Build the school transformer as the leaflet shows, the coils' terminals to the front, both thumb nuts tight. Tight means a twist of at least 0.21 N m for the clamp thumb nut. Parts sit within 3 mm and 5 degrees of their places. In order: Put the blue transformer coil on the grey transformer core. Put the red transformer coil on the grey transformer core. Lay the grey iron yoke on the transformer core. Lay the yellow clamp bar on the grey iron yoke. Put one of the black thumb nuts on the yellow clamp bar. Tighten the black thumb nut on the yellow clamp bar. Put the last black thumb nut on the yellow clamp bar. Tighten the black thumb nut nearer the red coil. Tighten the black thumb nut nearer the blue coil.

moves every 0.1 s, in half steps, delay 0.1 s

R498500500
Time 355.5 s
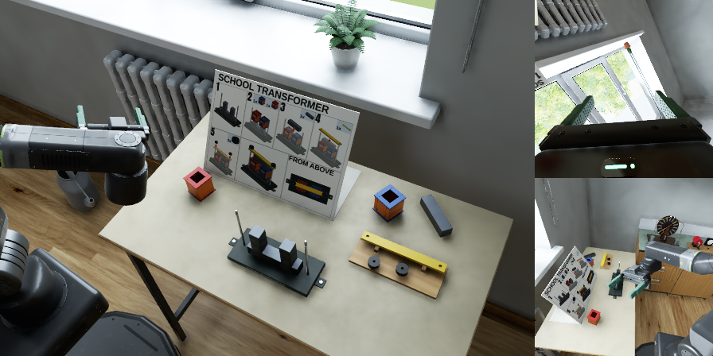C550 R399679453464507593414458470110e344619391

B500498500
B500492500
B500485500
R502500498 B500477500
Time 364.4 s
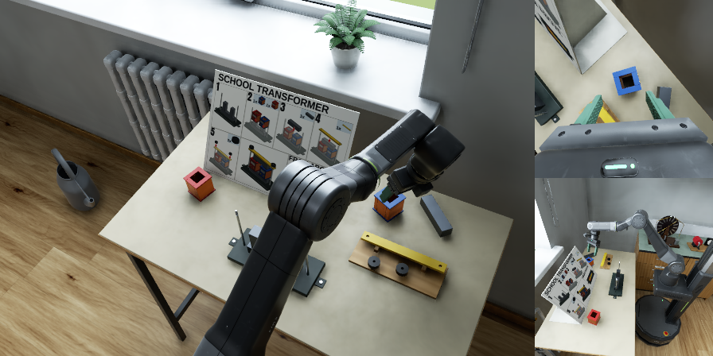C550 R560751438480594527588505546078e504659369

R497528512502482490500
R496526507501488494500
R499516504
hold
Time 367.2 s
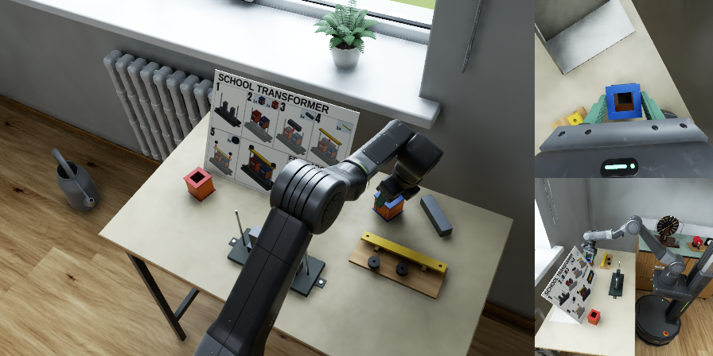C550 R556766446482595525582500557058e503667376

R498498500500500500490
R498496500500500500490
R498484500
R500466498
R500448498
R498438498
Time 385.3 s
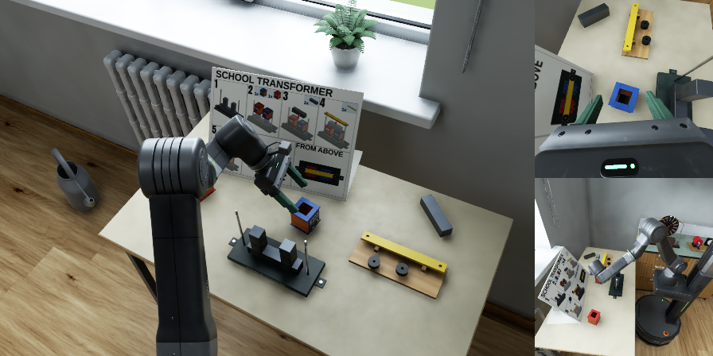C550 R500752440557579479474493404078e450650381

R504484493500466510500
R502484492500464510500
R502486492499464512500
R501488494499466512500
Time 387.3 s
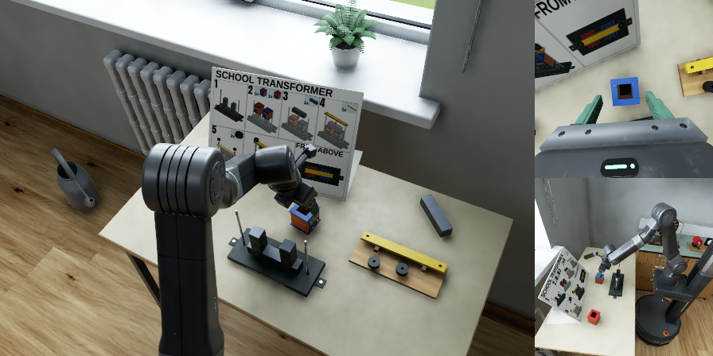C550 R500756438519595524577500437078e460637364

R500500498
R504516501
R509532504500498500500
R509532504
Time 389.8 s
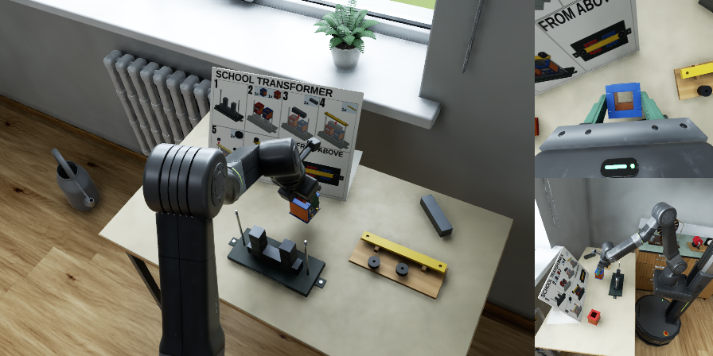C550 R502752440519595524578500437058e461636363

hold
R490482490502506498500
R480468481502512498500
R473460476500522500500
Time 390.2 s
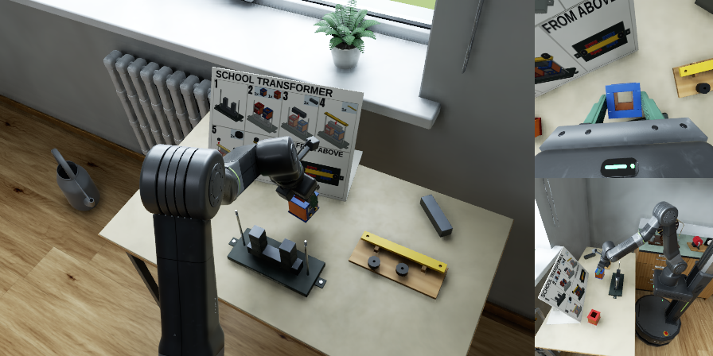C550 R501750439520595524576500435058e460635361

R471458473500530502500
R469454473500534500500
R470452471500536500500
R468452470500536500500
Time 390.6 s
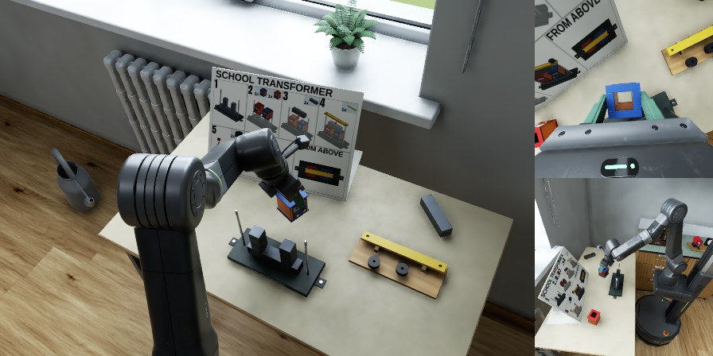C550 R494741433525595518559500419058e455630354

R468454470500536500500
R468454470500534500500
R468452470500534500500
R468452470500536500500
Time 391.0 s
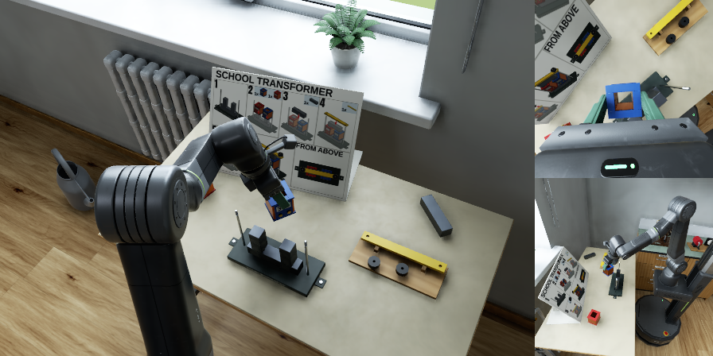C550 R486730426529595510531500405058e450626344

R470454469502536500500
R479460467500536500500
R489466465500536500500
R502474464500536500500
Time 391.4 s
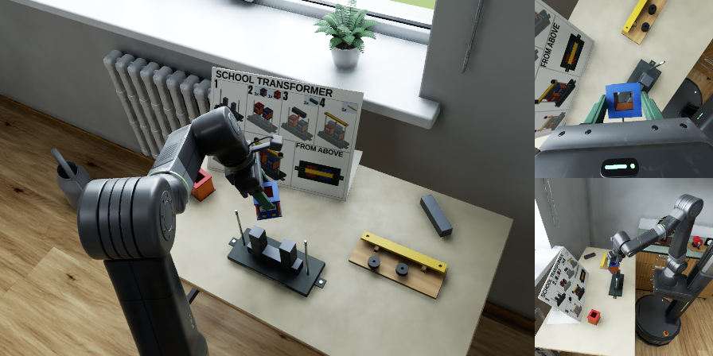C550 R481721419531595502504500400058e448624338

R513482458500534500500
R526490457500534500500
R534496456500536500500
R533506460500536500500
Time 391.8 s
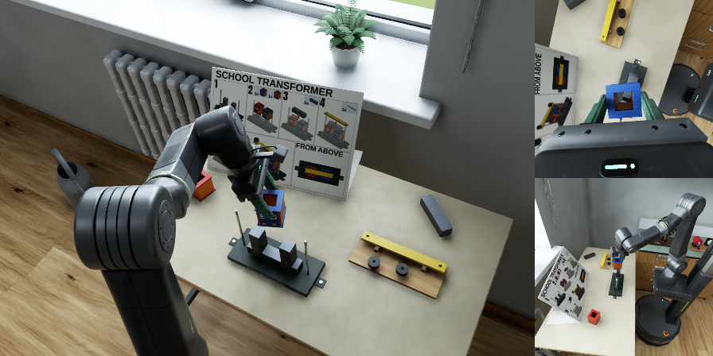C550 R485719411530595494480501402058e448623335

R528516465500536500500
R520526476500534500500
R512530482500528500500
R506530489500518500500
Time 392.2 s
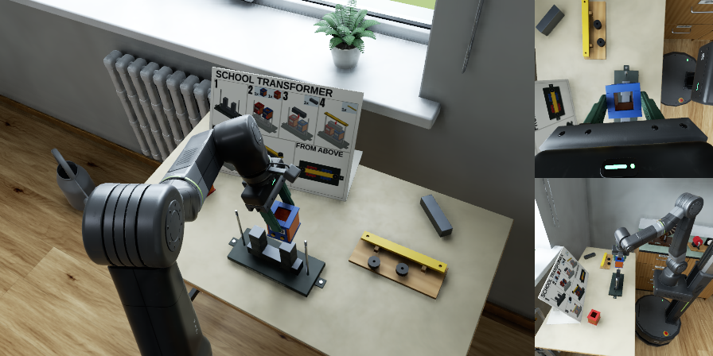C550 R491724405527595487455500411058e451623336

R503524495500510500500
R500514498
R498502498500502500500
hold
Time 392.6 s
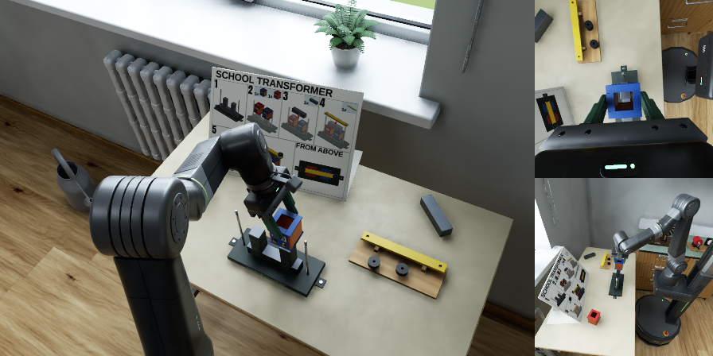C550 R491729404526595485449500414058e452624339

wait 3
R500496498
R502496498
hold
hold
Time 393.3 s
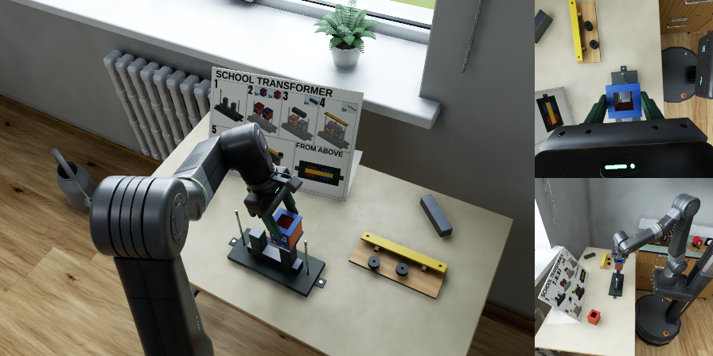C550 R492729404526595484449500414058e452624340

hold
R499516496
R497532495
R497534497
R498526498
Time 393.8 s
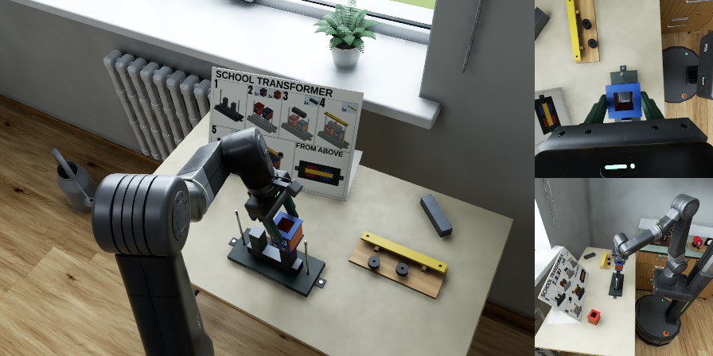C550 R491734404526595484449500414058e452625342

R500516498
R500512498
R498516498
R498522498
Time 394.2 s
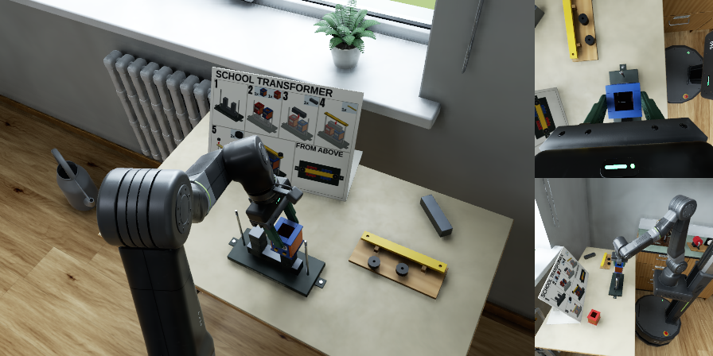C550 R491738404526595484449500414058e452626344

R498536498
R500548498
R500550498
R500544498
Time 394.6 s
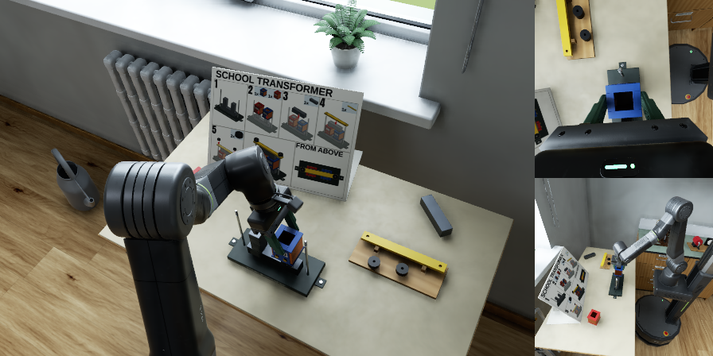C550 R491747404526595484449500414058e453628350

R498530498
R498518498
R498506498
hold
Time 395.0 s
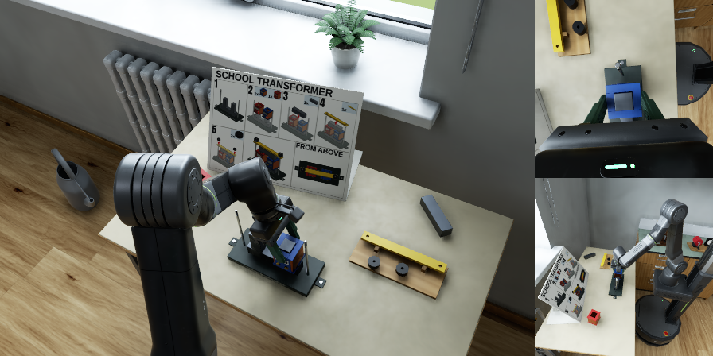C550 R491755404526595484449500414058e453631355

hold
R500500498502500502514
R500500498502500502507
R500500498500500500500
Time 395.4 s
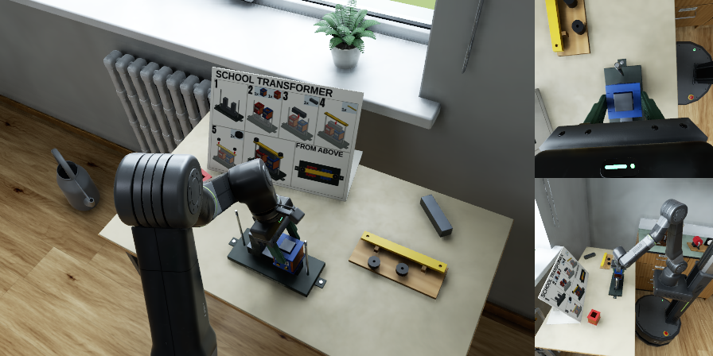C550 R491755404526595485449500414064e454631355

hold
R498488500
R495468503
R499456512502502502477
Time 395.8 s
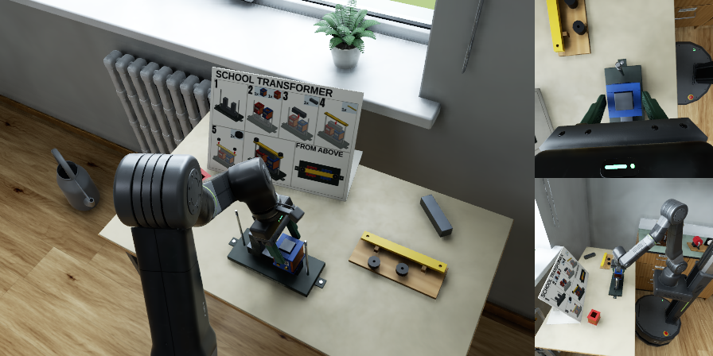C550 R491752405526595485449500414065e453630353

R511454523503504507500
R529458543509506514500
R538474543511510523500
R544486544512514529500
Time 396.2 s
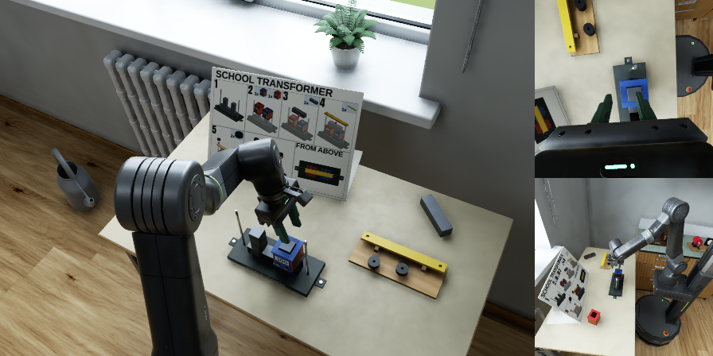C550 R496744412515598488444498417042e457630352

R545494545512516531500
R545502545512514529500
R545508545514514530500
R545512545514516530500
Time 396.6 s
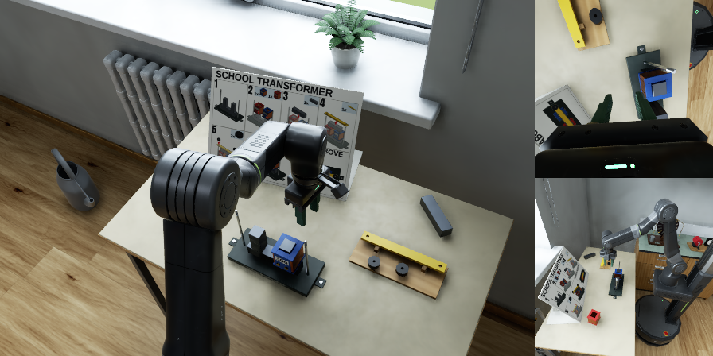C550 R506744422490600497436492423042e469635359

R545514545514516530500
R543516546514514532500
R545516547512514531500
R545516545512514529500
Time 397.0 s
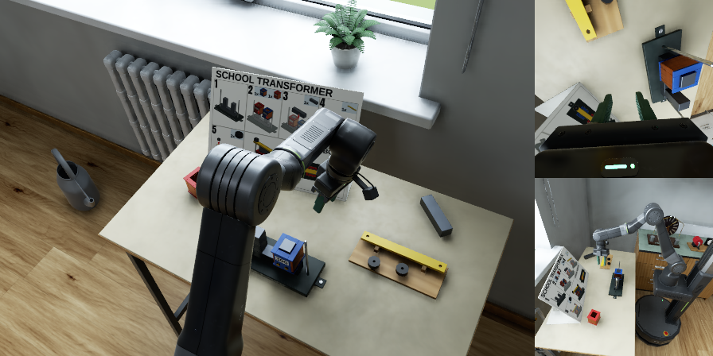C550 R515747432470595508431484429042e479642364

R545514545514514530500
R545512545514516530500
R547514547514516530500
R547514547514516530500
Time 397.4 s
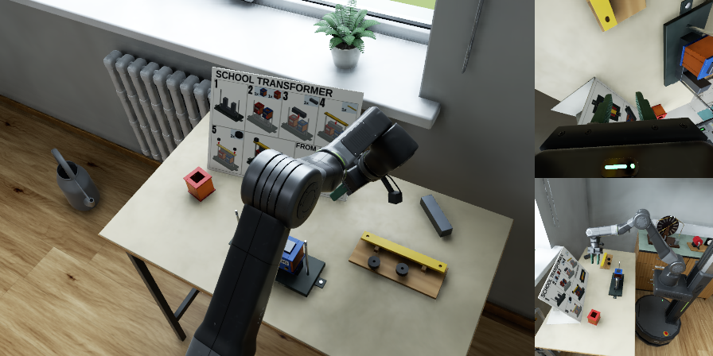C550 R527751443449583523428474436042e497658372

R547514547514516532500
R544512544512514529500
R538512541512514527500
R523512536511512523500
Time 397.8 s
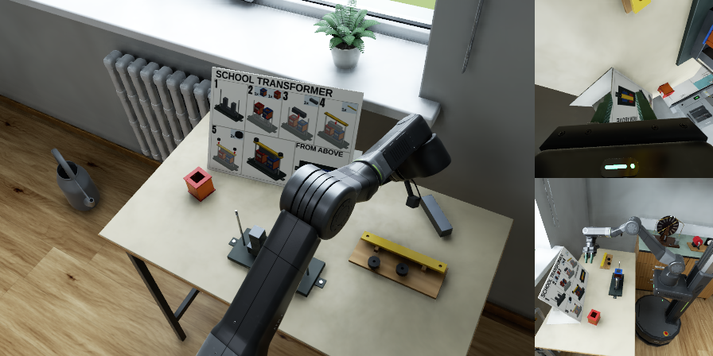C550 R536754452437570534428464440042e507670375

R503514525507508516500
R490512516505504507500
hold
hold
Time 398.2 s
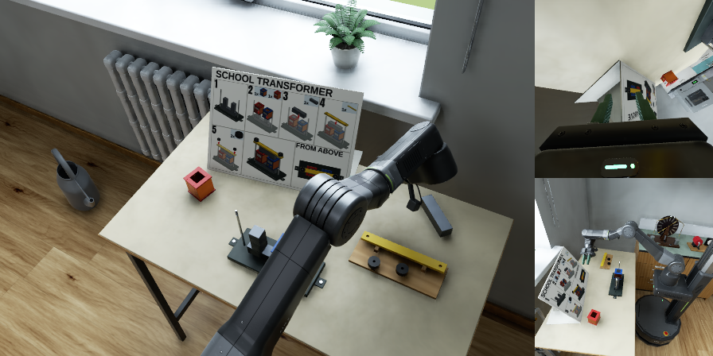C550 R537757458432561541429460442042e513679377

hold
R482506506
R464514515498500500500
R460518516
R466520513
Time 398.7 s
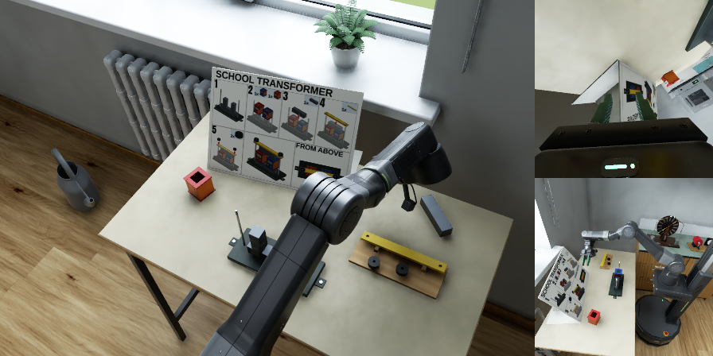C550 R532759460432562540429460442042e510679379

R471518512
R474516509
R482510498
R486504489
